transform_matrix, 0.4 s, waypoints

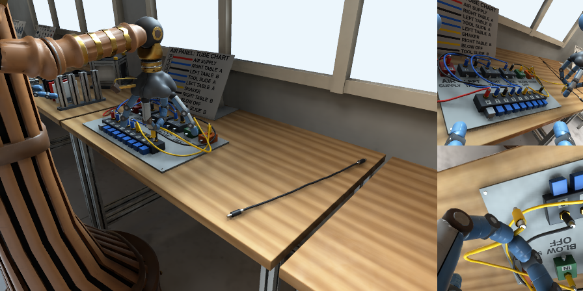R 265 -233 131, 1 0 -100, 87 50 1, 0, tips 0 -8 165, 121 0 174, 0 10 165, -121 0 174. L 121 296 244, 84 -55 2, -19 -26 95, 195, tips 0 110 179, 110 0 179, 0 -109 179, -109 0 179. Camera -220 -1006 505, 63 64 -44, 72 -70 0
right matrix: -0.501 0.865 0.005 0.265 0.865 0.501 0.002 -0.233 -0.001 0.006 -1.000 0.131; gripper: 0.000; thumb: 0.000 -0.008 0.165; index: 0.121 0.000 0.174; middle: 0.000 0.010 0.165; ring: -0.121 0.000 0.174
left matrix: 0.513 -0.190 0.837 0.121 0.795 -0.264 -0.547 0.296 0.324 0.946 0.016 0.244; gripper: 0.195; thumb: 0.000 0.110 0.179; index: 0.110 0.000 0.179; middle: 0.000 -0.109 0.179; ring: -0.109 0.000 0.179

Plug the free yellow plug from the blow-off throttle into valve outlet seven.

right matrix: -0.060 0.998 0.004 0.281 0.998 0.060 0.000 -0.170 0.000 0.004 -1.000 0.134; thumb: 0.000 -0.002 0.160; index: 0.122 0.000 0.174; middle: 0.000 0.000 0.158
left matrix: 0.514 -0.189 0.837 0.121 0.795 -0.262 -0.547 0.297 0.323 0.946 0.015 0.244; middle: 0.000 -0.110 0.179; ring: -0.110 0.000 0.179
